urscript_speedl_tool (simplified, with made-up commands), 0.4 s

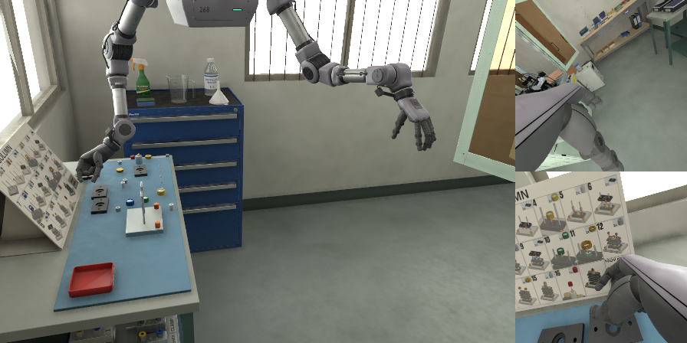R -581 629 1295, 3 69 -72, -99 14 10, 14, tips 15 26 124, 22 67 126, 5 43 74, -11 40 66, -27 38 59. L 503 437 1246, 0 100 0, -49 0 87, 96, tips 15 12 123, 26 -105 124, 5 -106 125, -16 -106 122, -40 -102 103. Base. Camera 703, 1 41 91, 100 -3 0

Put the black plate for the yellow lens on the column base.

right: speedl(in_tool([-0.091, -0.029, -0.040, 0.22, -0.32, -0.47]), a=5)
right: rq_move(217)
right: set_thumb([0.000, 0.000, 0.000])
right: set_index([0.000, 0.000, 0.000])
right: set_middle([0.000, 0.000, 0.000])
right: set_ring([0.000, 0.000, 0.000])
right: set_little([0.000, 0.000, 0.000])
left: speedl(in_tool([0.000, 0.000, 0.000, 0.00, 0.00, 0.00]), a=5)
left: rq_move(0)
left: set_thumb([0.000, 0.000, 0.000])
left: set_index([0.000, 0.000, 0.000])
left: set_middle([0.000, 0.000, 0.000])
left: set_ring([0.000, 0.000, 0.000])
left: set_little([0.000, 0.000, 0.000])
set_base([0.000, 0.000, 0.000])
